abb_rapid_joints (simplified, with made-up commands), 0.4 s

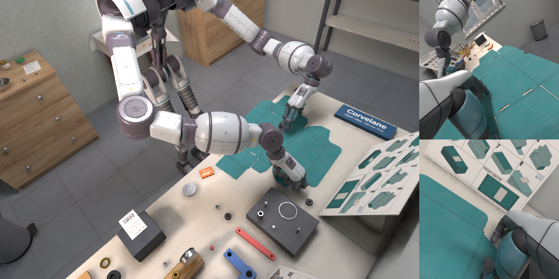R joints 91 35 -93 79 51 -55 58, 851 -157 2, -10 0 -100, 100 0 -10, 21, tips 24 29 133, 25 88 135, 8 54 93. L joints 51 30 -28 89 77 -83 -64, 699 137 25, 7 -10 -99, 1 100 -10, 112, tips 21 8 153, 30 -124 154, 6 -125 155. Torso joints 512. Base. Camera 1032 -675 907, -49 41 -77, 73 67 -10
T_ROB_R: MoveAbsJ [91.0,35.4,-93.0,79.3,50.9,-54.7,58.0], v10, fine, tool0;
T_ROB_R: g_MoveTo 21.2;
T_ROB_R: Set_thumb [24.2,29.2,132.9];
T_ROB_R: Set_index [25.0,87.5,135.4];
T_ROB_R: Set_middle [8.4,54.3,93.2];
T_ROB_L: MoveAbsJ [51.4,29.7,-28.3,88.9,77.0,-83.1,-63.9], v10, fine, tool0;
T_ROB_L: g_MoveTo 111.8;
T_ROB_L: Set_thumb [21.3,8.0,153.0];
T_ROB_L: Set_index [29.7,-123.7,154.4];
T_ROB_L: Set_middle [5.7,-124.6,154.6];
Set_torso [512.3];
Set_base [0.0,0.0,0.0];

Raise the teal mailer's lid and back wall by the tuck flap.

T_ROB_R: MoveAbsJ [91.3,35.1,-92.9,79.0,51.6,-55.2,57.4], v10, fine, tool0;
T_ROB_R: g_MoveTo 21.6;
T_ROB_R: Set_thumb [24.2,29.3,132.7];
T_ROB_R: Set_index [24.4,87.8,135.9];
T_ROB_R: Set_middle [8.4,53.6,92.9];
T_ROB_L: MoveAbsJ [51.6,29.6,-28.6,88.7,76.7,-83.2,-63.8], v10, fine, tool0;
T_ROB_L: g_MoveTo 110.7;
T_ROB_L: Set_thumb [21.6,7.9,153.3];
T_ROB_L: Set_middle [6.3,-125.2,154.5];
